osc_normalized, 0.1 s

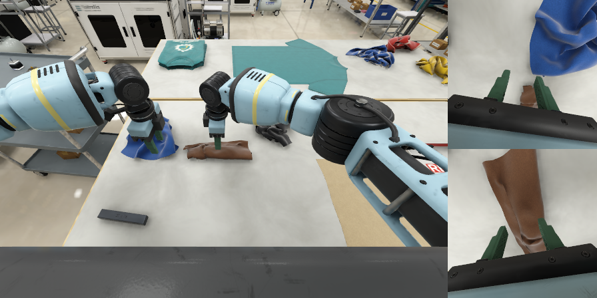R 576 20 885, 3 0 -100, -100 2 -3, 56. L 517 213 933, 1 1 -100, 100 -8 1, 45. Base. Head 0 52. Camera 161 0 1360, 62 0 -79, 0 -100 0

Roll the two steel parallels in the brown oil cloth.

[-0.020, 0.009, -0.014, -0.001, 0.008, 0.000, -0.02, -0.110, 0.074, -0.008, -0.006, 0.002, -0.011, 0.15, 0.000, 0.000, 0.000, 0.000, 0.000]
